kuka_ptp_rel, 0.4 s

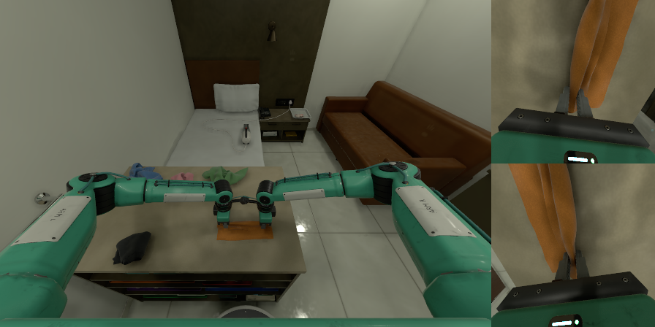R joints 76 25 -111 96 79 -67 -15, 503 -80 815, -11 0 -99, 99 0 -11, 12. L joints 71 27 -104 96 75 -72 -18, 508 89 815, -10 0 -100, -100 0 10, 15. Torso joints 723. Base. Head 0 42. Camera 140 0 1520, 74 0 -67, 0 -100 0

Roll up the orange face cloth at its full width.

R: PTP_REL {A1 0.60, A2 0.08, A3 -1.36, A4 1.62, A5 -4.44, A6 1.72, A7 3.42}
R: GRIP(31.3)
L: PTP_REL {A1 -0.04, A2 0.35, A3 -0.59, A4 1.34, A5 -4.20, A6 1.51, A7 2.40}
L: GRIP(37.4)
SET_torso({t1 3.5})
